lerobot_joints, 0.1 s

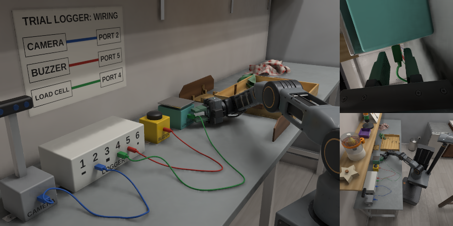R joints 112 77 42 80 97 -26, 4 -616 50, 98 -20 -10, -8 8 -99, 28. Torso joints 455. Base. Camera 752 269 481, -54 -77 -34, -82 58 0
{"j1.pos": 112.5, "j2.pos": 76.8, "j3.pos": 41.6, "j4.pos": 79.9, "j5.pos": 97.0, "j6.pos": -26.1, "grip.pos": 29, "t1.pos": 455.0, "forward.pos": 0.0, "left.pos": 0.0, "turn_left.pos": 0.0}

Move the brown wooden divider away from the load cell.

{"j1.pos": 113.3, "j2.pos": 78.4, "j3.pos": 38.0, "j4.pos": 79.1, "j5.pos": 98.3, "j6.pos": -24.2, "grip.pos": 29, "t1.pos": 455.0, "forward.pos": 0.0, "left.pos": 0.0, "turn_left.pos": 0.0}
